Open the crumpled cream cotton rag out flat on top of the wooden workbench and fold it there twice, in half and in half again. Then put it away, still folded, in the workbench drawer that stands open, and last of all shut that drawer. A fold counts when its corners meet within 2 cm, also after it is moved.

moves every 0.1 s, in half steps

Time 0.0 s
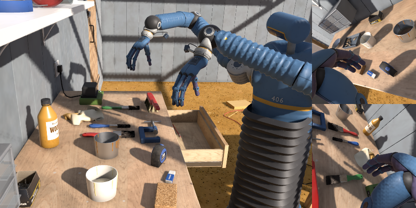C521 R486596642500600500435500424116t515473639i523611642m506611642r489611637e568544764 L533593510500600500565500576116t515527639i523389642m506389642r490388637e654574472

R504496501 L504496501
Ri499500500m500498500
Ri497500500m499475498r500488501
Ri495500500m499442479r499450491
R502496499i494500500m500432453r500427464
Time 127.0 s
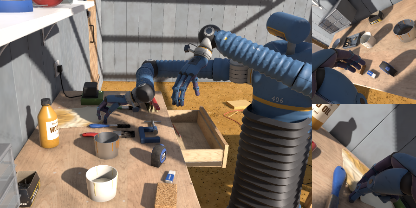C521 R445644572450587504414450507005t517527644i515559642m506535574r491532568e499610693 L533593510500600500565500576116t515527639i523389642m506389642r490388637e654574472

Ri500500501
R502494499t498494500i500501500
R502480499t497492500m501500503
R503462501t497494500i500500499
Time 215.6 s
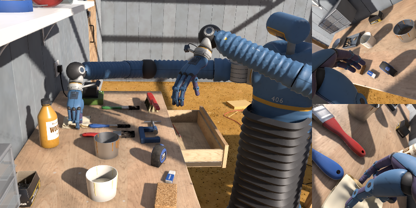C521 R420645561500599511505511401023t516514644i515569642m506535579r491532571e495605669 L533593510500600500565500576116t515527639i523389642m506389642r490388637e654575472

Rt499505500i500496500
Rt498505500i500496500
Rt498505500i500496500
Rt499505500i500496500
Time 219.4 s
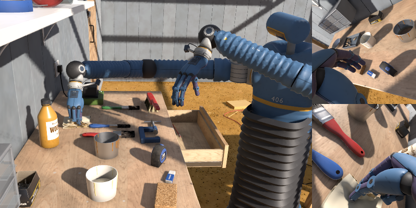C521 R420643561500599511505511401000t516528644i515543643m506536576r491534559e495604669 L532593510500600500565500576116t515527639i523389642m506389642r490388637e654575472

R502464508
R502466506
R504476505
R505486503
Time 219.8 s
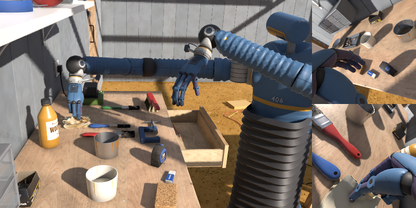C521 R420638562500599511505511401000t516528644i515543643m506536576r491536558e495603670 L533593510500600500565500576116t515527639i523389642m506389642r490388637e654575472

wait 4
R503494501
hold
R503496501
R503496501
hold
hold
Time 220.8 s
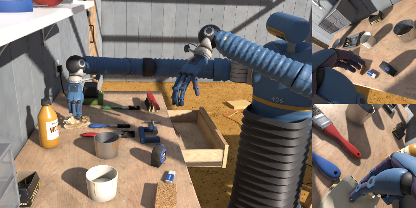C521 R419638563500599511505511401000t516528644i515543643m506536576r491536558e495603670 L533593510500600500565500576116t515527639i523389642m506389642r490388637e654575472

R504504499
R503514497503500501500
R503520495
R503518495502500499500i506471482m500500497
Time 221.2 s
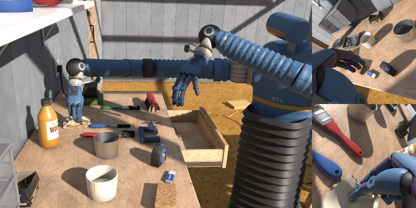C521 R419642562499599512505512401000t516528644i515543643m506536576r491536558e495604669 L533593510500600500565500576116t515527639i523389642m506389642r490388637e654575472

R503510497t500521498i503483489m500499498r500499502
Rt499501501i500507497m500499501r500497507e501498489
Rt498488500i499520500m500500502r500498509
R503494503501500502500t498483499i497525499m500500503r500499507
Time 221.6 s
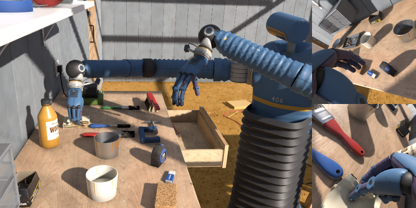C521 R419643562500599513505513401006t516524645i516556642m506535578r491533566e495603669 L533593510500600500565500576116t515527639i523389642m506389642r490388637e654575472

Rt498484499m500500502r500499506
Rt499493500i500508500m501500502
Rm501499502
Rt499500500
R504498499m500500501
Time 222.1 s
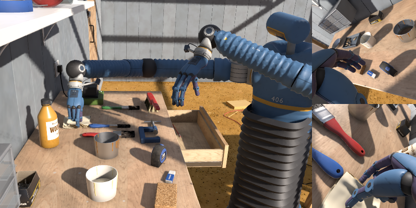C521 R419643562499599513505513401022t517514645i515569642m507534580r491532570e495603669 L533593510500600500565500576116t515527639i523389642m506389642r490388637e654575472

R504502499
R502506499
R503506501
R503502501
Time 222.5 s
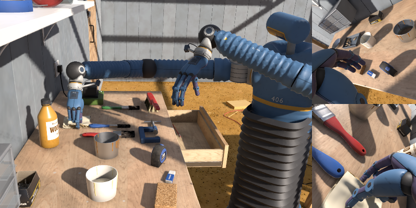C521 R419645562499599513505513401022t516515645i515569642m506534580r491532570e495604669 L533593510500600500565500576116t515527639i523389642m506389642r490388637e654575472

R503500501502500499500t499501500i500499500
R504500499t499502500i500497499
R504500494504500501500t499510501i501491498m500500498r500500498
R503498495t499519501i501483495m500500496r500500496
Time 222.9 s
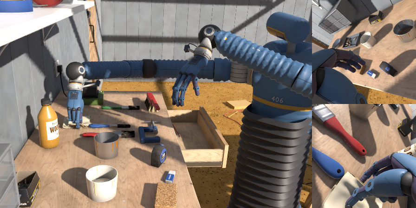C521 R420645561499599514505514401018t517517645i515565641m506534579r491532570e495604668 L533593510500600500565500576116t515527639i523389642m506389642r490388637e654575472

R503498495t499521500i501482495
R503496495502500499500t500527498i502480492m501500496r500501496
R504498494t500527496i502483493m501500496r500501496
R504500492503500501500t500523497i501486496m501500496
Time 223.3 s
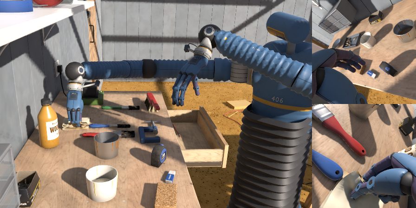C521 R419645560500599516505516401000t517532645i517550637m506536576r491533564e495604666 L533593510500600500565500576116t515527639i523389642m506389642r490388637e654575472

R504500492503500501500i501486495r500501497
R506500492t500522497i501485495m500500496r500501497
R504500494502500499500t500524496i502483493r500501497
R504500494t501526495i503482492r500501497
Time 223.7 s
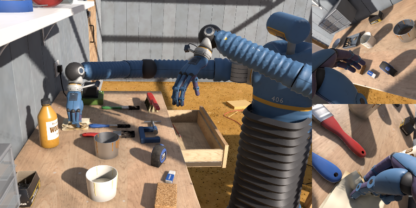C521 R420645559499598517505517402000t516532645i515549639m506536575r491534560e495603664 L533593510500600500565500576116t515527639i523389642m506389642r490388637e654575472

R504500492503500501500t501528495i504481491m501500496
R504500492504500501500t501529495i503480491r500502498
R504500492t501529495i503479490m500500496
hold
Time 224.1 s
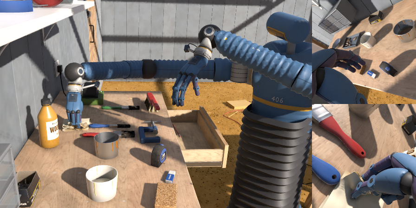C521 R420646557499598520505520402000t517533644i519549640m506537573r491536558e495603662 L533593510500600500565500576116t515527639i523389642m506389642r490388637e654575472

hold
Rt503530495i504478489m501500496
Ri504477489
Rt503531495
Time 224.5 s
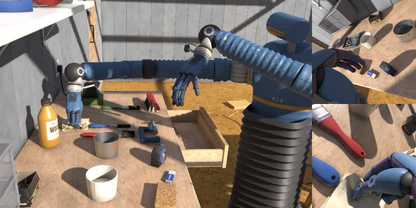C521 R420646557499598520505520402000t515533644i516549640m506538572r491536558e495603662 L533593510500600500565500576116t515527639i523389642m506389642r490388637e654575472

hold
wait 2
R504494501
R504488501498500501500
R503484501496500499500
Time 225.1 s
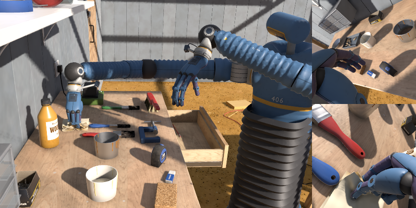C521 R420645557499598519505519402000t515533644i517549640m506538572r491536558e495603662 L532593510500600500565500576116t515527639i523389642m506389642r490388637e654575472

R503484501t502530495m500500497
R503488501t501520498i501485493m500499499r500498503
R504492501t500501501i499501499m500500502r500496508
Rt500489500i498512501m500497506r500499509
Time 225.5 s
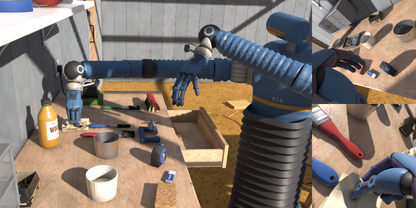C521 R420643557499598518505518402000t515533645i517549641m506537573r491534561e495603662 L533593510500600500565500576116t515527639i523389642m506389642r490388637e654575472

Rt500486500i498514502m501498504r500497509
Rt499486499i499513502m500499503
Rt498494500i499505501m500500503r500498503
Rt498498500i500501500
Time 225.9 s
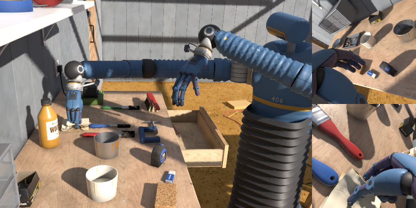C521 R420643557499598518505518402014t516520645i515564642m506535577r491531570e495603663 L533593510500600500565500576116t515527639i523389642m506389642r490388637e654575472

Rt498500500i500499500
R503500501m501500503
R502504499
R502508499i500499500
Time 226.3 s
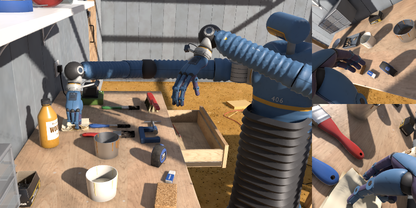C521 R420645557499598518505518402013t517521645i515563642m506534577r491531570e495603662 L533593510500600500565500576116t515527639i523389642m506389642r490388637e654575472

R504506499
R504502501
R503502503503500501500t498501500i500499501m500500503
Rt498504500i500497499
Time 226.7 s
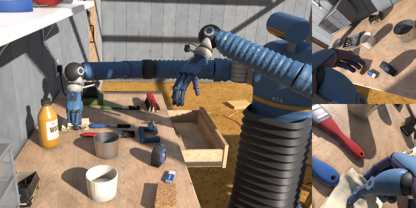C521 R420645557499598518505518402011t517521645i515561642m506534578r491531570e495603662 L533593510500600500565500576116t515527639i523389642m506389642r490388637e654575472

R502502506504500501500t499513500i501489496m500500499r500501497
R502502508504500501500t500524499i503480492m500500496r500500496
R504498505504500501500t500531497i503476490r500500496
R504498505504500501500t500529496i502481492m501500496r500501496
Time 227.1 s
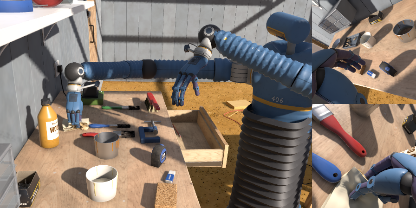C521 R420646559499598521505521402000t516531645i516549638m506535575r491531566e495603662 L533593510500600500565500576116t515527639i523389642m506389642r490388637e654575472

R503500503504500501500t501528496m501500496r500501496
R504500505504500501500t501528496i503481492
R502500506t501528495i504480491m500500496r500501497
R501500504502500499500r500501497
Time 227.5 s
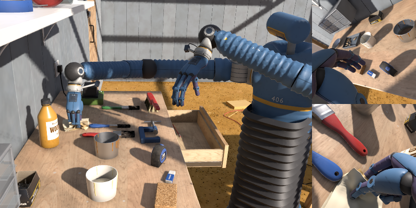C521 R419646559499597523505523403000t515533645i516550639m506536574r491533562e495603662 L533593510500600500565500576116t515527639i523389642m506389642r490388637e654575472

R503502503t501527495i501479490r500501497
Rt503526496i504480491m501500496r500501497
Rt503527496i504479491r500502498
Rt503529496i504478490
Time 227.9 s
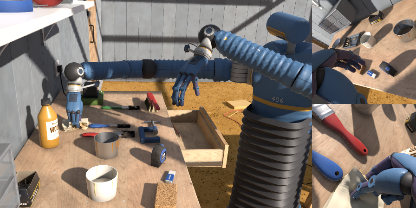C521 R420646559499597524505524403000t514533644i515550640m506536573r491535558e495603662 L533593510500600500565500576116t515527639i523389642m506389642r490388637e654575472

Rt502530495i504477489
hold
R504500501
Rt502530495
hold
R504498501
R504490505497498499500
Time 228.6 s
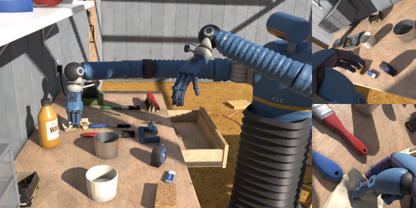C521 R419646560499597524505524403000t516533644i517550640m506536573r491535558e495603662 L533593510500600500565500576116t515527639i523389642m506389642r490388637e654575472

R503476510494498500500
R503456516487498500500e499492515
R502442518485498499500i502476488
R501448516487498500500
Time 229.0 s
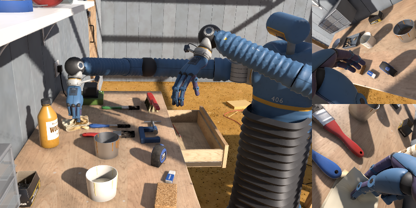C521 R419639562499599516507516402000t515534645i517550640m506536572r491535558e495601667 L533593510500600500565500576116t515527639i523389642m506389642r490388637e654575472

R503462510492498501500
R504480505496500499500m501500496
R503490501
hold
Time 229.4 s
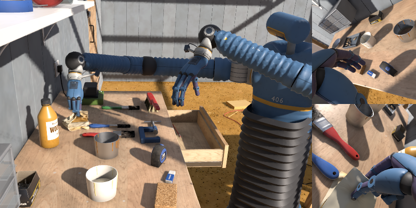C521 R419634563499599512507512401000t514534645i515550640m506536572r491535558e495600669 L533593510500600500565500576116t515527639i523389642m506389642r490388637e654575472

hold
R505508496498498501500
R506522492498496501500
R505536488500496500500
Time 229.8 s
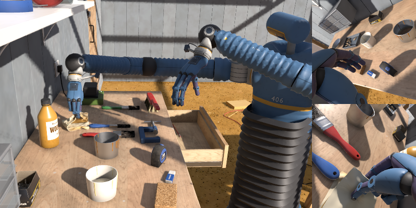C521 R419637562499599511509511401000t514534645i515550640m506536572r491535558e495602669 L533593510500600500565500576116t515527639i523389642m506389642r490388637e654575472

R504542486500496500500
R503536491
R503520497t503529495m501500497
R504506494507498502500t502521497i503482492m501500499r500499502
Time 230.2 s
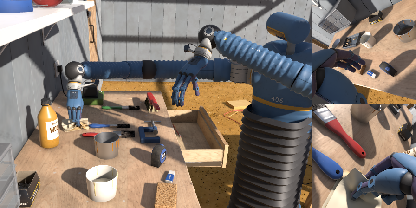C521 R419645560499599511510511401000t514534644i515550640m506536572r491535558e495605667 L532593510500600500565500576116t515527639i523389642m506389642r490388637e654575472

R506500492511498503500t501506499i501495498m500499504r500497507
R505498490509500501500t500495500i499505502m500498505r500498509
R504498492t500495500i499506502m500499506r500499507e498494475
R503496495t499491500i499510502m501499505r500499506
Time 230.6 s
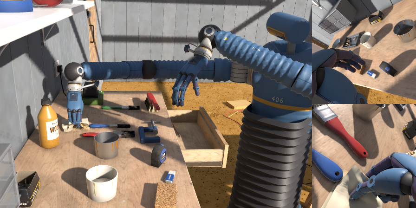C521 R420646559498599517511517402000t516530644i515553642m506534576r491533567e495604663 L533593510500600500565500576116t515527639i523389642m506389642r490388637e654575472

R503494497498500501500t499495500i500504501
R503496497496500499500t498493500i499506501m500500503
R503496497496500499500t498497500i499505500m500500503
R503496495496500499500t498496500i499509500
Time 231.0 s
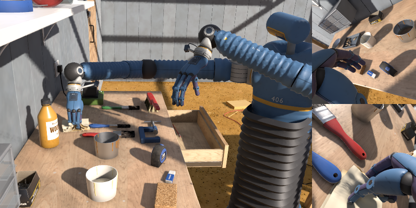C521 R420645558499599515511515402008t516523644i515558642m506534578r491532570e495604664 L533593510500600500565500576116t515527639i523389642m506389642r490388637e654575472

R504496494496500501500t499500500i500507500
R504496494496500501500t499496500i500508500
R503496495i500507501
R503496495496500499500t498493500i500509501
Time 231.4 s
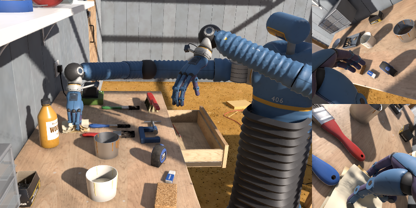C521 R420645556499599512511513401014t517521645i515565641m506533578r491532570e495604664 L533593510500600500565500576116t515527639i523389642m506389642r490388637e654575472

R504496494496500499500t498491500i500510501
R504496499t498493499i500509500
R504492499t498496499
R502476499t498501500i500503500
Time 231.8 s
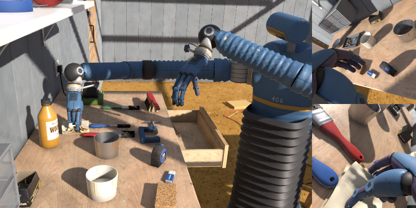C521 R420645555499599510511511401024t516515644i515575642m506533579r491532570e495605664 L533593510500600500565500576116t515527639i523389642m506389642r490388637e654576472

R501452502498502501500t499506501i501492499m500501500r500500499
R494428519496506501500t499514501i501483497m500501497r500500496 L504496501
R484416541494510500500t500522500i502477494m501500496
R471422566489514499500t498492499i499504501m501501502r500500502e500478532
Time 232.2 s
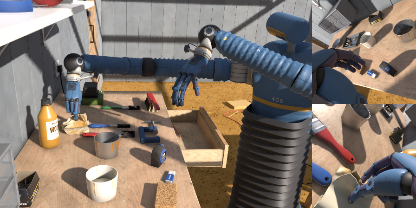C521 R418633559499600508507508401003t517528646i516559639m506534577r491532567e495601666 L533593510500600500565500576116t515527639i523389642m506389642r490388637e654575472

R463434581487518500500t498496499i499505503
R467450574489516499500t497486499i498509504m500500503
R478464549494512500500t498491499i500503501m500501502r500500501
R490480522496506501500
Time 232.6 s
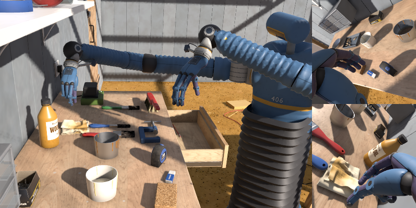C521 R411622573500600500496500400016t517519645i515566642m506534579r491532571e496598676 L533593510500600500565500576116t515527639i523389642m506389642r490388637e654576471

Ri500503500
R504494501500500500500
hold
hold
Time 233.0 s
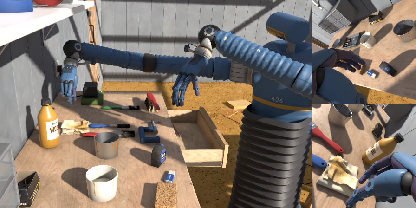C521 R410622574500600500495500400021t517515644i515569642m506534580r491532571e496598678 L533593510500600500565500576116t515527639i523389642m506389642r490388637e654576471

R502504493494498500500t498497500i500501500
R501514485485498501500t498496500i500503500
R500528475475496502500
R498538469466496500500
